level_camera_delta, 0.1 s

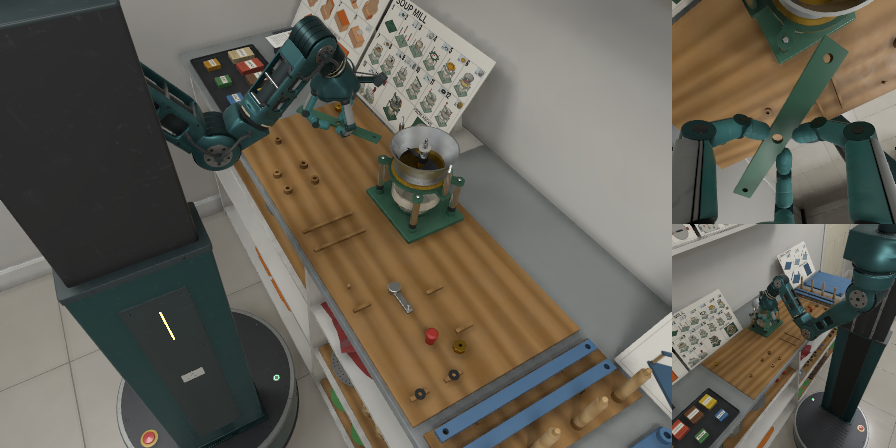R 2 653 835, 2 100 -3, -51 -1 -86, 27, tips 0 -26 136, 16 10 136, -17 10 135. Base. Camera 864, 0 76 65, 100 0 0

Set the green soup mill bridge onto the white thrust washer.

R546480491499516499485t500506497i498496499m502496498 B500500500
